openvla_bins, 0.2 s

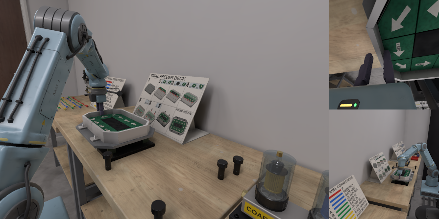R -300 14 803, 0 97 26, 65 20 -73, 24. Base. Camera 315, 2 -97 -26

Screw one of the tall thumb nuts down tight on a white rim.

130 121 125 128 128 128 86 128 128 128
